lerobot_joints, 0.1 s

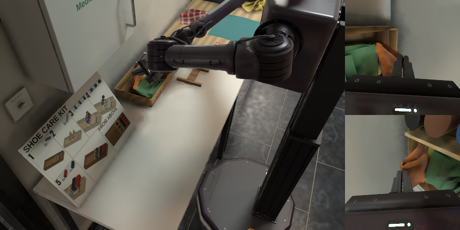R joints 54 45 -93 87 4 -20 -1, 637 -124 901, 76 37 -53, -57 0 -82, 2. L joints 78 5 -123 74 -24 -53 54, 635 -22 898, 83 -4 -56, 56 0 83, 3. Torso joints 821. Base. Camera 51 874 1781, 27 -61 -74, -91 -41 0
{"right_j1.pos": 54.0, "right_j2.pos": 45.3, "right_j3.pos": -92.6, "right_j4.pos": 86.8, "right_j5.pos": 4.2, "right_j6.pos": -19.5, "right_j7.pos": -1.2, "right_grip.pos": 2, "left_j1.pos": 78.2, "left_j2.pos": 5.5, "left_j3.pos": -123.0, "left_j4.pos": 73.8, "left_j5.pos": -24.2, "left_j6.pos": -52.7, "left_j7.pos": 54.2, "left_grip.pos": 3, "t1.pos": 821.0, "forward.pos": 0.0, "left.pos": 0.0, "turn_left.pos": 0.0}

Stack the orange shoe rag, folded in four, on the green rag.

{"right_j1.pos": 53.4, "right_j2.pos": 46.2, "right_j3.pos": -92.5, "right_j4.pos": 89.0, "right_j5.pos": 3.1, "right_j6.pos": -21.2, "right_j7.pos": -0.5, "right_grip.pos": 3, "left_j1.pos": 77.9, "left_j2.pos": 6.2, "left_j3.pos": -122.1, "left_j4.pos": 75.7, "left_j5.pos": -26.3, "left_j6.pos": -52.9, "left_j7.pos": 55.3, "left_grip.pos": 3, "t1.pos": 820.2, "forward.pos": 0.0, "left.pos": 0.0, "turn_left.pos": 0.0}
